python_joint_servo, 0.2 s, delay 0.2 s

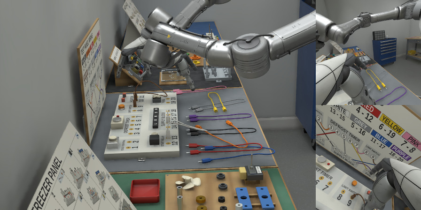R joints 80 39 -89 80 52 -53 76, 818 -111 156, 1 4 -100, 100 0 1, 72, tips 9 -9 133, 16 111 135, 7 47 80, -11 43 71. L joints 64 34 -51 73 127 -84 -43, 591 31 177, -55 -19 -82, 8 96 -28, 73, tips 9 10 133, 16 -112 134, 7 -47 80, -11 -44 71. Torso joints 804. Base. Camera 664 1831 734, 3 -94 -34, -100 -2 -5
right.servo_j([1.390, 0.684, -1.551, 1.399, 0.915, -0.925, 1.322])
right.gripper.move(0.072)
right.move_thumb(0.009, -0.009, 0.133)
right.move_index(0.016, 0.111, 0.135)
right.move_middle(0.007, 0.047, 0.080)
right.move_ring(-0.011, 0.043, 0.071)
left.servo_j([1.109, 0.586, -0.886, 1.271, 2.220, -1.462, -0.755])
left.gripper.move(0.073)
left.move_thumb(0.009, 0.010, 0.133)
left.move_index(0.016, -0.112, 0.134)
left.move_middle(0.007, -0.047, 0.080)
left.move_ring(-0.011, -0.044, 0.071)
torso.move(0.804)
base.move(0.000, 0.000, 0.000)

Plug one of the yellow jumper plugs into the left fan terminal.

right.servo_j([1.335, 0.811, -1.547, 1.723, 0.774, -0.999, 1.523])
right.gripper.move(0.049)
right.move_thumb(0.012, 0.007, 0.134)
right.move_index(0.016, 0.093, 0.133)
right.move_ring(-0.011, 0.044, 0.071)
left.servo_j([1.118, 0.591, -0.905, 1.268, 2.235, -1.453, -0.765])
left.gripper.move(0.053)
left.move_thumb(0.012, -0.005, 0.134)
left.move_index(0.016, -0.098, 0.135)
left.move_ring(-0.011, -0.044, 0.072)
torso.move(0.805)
